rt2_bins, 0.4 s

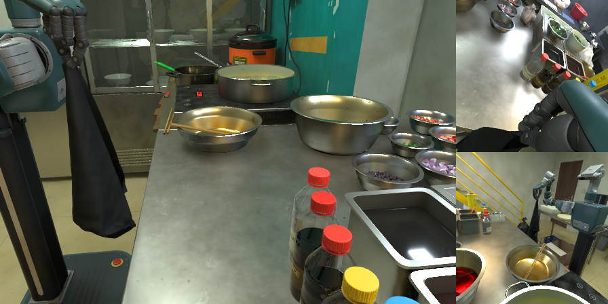R 269 -370 1158, 1 0 -100, 96 -27 1, 0, tips 15 39 125, 24 48 125, 6 48 126, -10 43 56, -22 42 51. Camera 474 -988 1253, 10 90 -43, 99 -12 0

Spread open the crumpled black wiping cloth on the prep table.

0 137 133 146 128 124 113 255 128 128 128 128 128 128 128 128 128 128 128 128 128 128 128
